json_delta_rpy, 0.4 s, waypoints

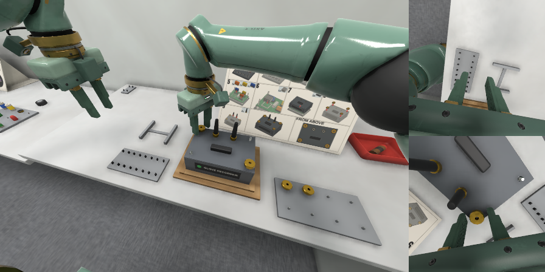R 535 115 912, -1 -1 -100, -87 50 0, 37. L 449 352 992, 0 0 -100, 100 0 0, 32. Base. Camera 237 22 1183, 68 19 -70, 27 -96 0

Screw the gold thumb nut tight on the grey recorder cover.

{"right": {"position": {"x": 0.2, "y": 0.1, "z": -0.2}, "rotation": {"roll": 0.0, "pitch": 0.1, "yaw": 25.5}}, "left": {"position": {"x": 0.0, "y": -0.2, "z": 0.1}}, "base": {"forward": 0.2, "left": -0.2, "turn_left": 0.0}}
